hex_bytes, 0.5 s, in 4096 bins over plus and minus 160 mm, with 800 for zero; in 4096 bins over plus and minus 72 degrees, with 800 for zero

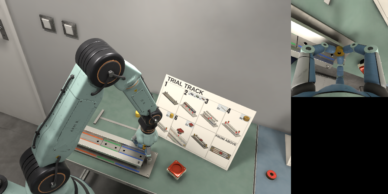R 56 955 609, -1 100 1, 94 1 -34, 18, tips 0 -19 132, 16 9 131, -12 10 131. Base. Camera 1011, 4 71 70, 100 -6 0

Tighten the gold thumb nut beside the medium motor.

8087FF8018037F9643D7E800782834864843836775843846800800800
